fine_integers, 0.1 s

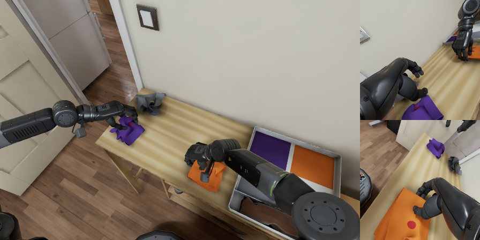R 475 1 857, -1 -7 -100, 8 99 -7, 26, tips 15 26 124, 24 68 125, 6 66 125, -10 41 66, -22 39 59. L 462 286 992, 24 -33 -91, -81 45 -38, 37, tips 15 -21 124, 24 -72 126, 6 -73 125, -10 -41 66, -21 -39 60. Base. Camera 182 -123 1613, 50 31 -81, 47 -88 -5
47473,97,85661,-1269,-31321,1049,2561,1522,2645,12430,2369,6771,12511,643,6642,12543,-964,4051,6572,-2171,3925,5921,46229,28555,99242,-14939,26303,-6406,3686,1474,-2062,12419,2361,-7233,12568,640,-7262,12530,-981,-4071,6567,-2110,-3872,5973,0,0,0

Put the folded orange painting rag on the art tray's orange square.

47503,-126,85653,-1266,-31321,1052,1840,1522,3045,12430,2369,6371,12511,643,6142,12543,-964,4054,6524,-2157,3926,5926,46234,28558,99239,-14939,26303,-6408,3687,1472,-2093,12393,2391,-7290,12601,639,-7295,12533,-985,-4086,6520,-2084,-3865,5977,4,3,-2
